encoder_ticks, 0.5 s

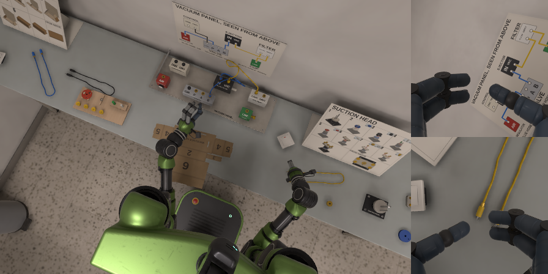R joints 16 -12 134 31 -81 118, 463 -281 88, 32 -17 -93, -69 -72 -11, 22, tips 0 -20 129, 12 19 131, -12 19 131. L joints 20 -17 134 51 -51 -35, 534 249 323, 84 -16 51, 46 -29 -84, 23, tips 0 20 130, 12 -20 131, -12 -19 131. Torso joints 639. Base. Camera 170 72 1438, 21 8 -97, 38 -92 0
2226,1913,3570,2399,1122,3393,22,0,-20,129,12,19,131,-12,19,131,2275,1852,3578,2634,1464,1655,23,0,20,130,12,-20,131,-12,-19,131,639,0,0,2048

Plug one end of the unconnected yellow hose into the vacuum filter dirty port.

2278,1963,3485,2353,1056,3705,22,0,-21,130,12,19,131,-12,19,131,2275,1852,3578,2634,1464,1655,23,0,21,130,12,-20,131,-12,-20,130,639,0,0,2048
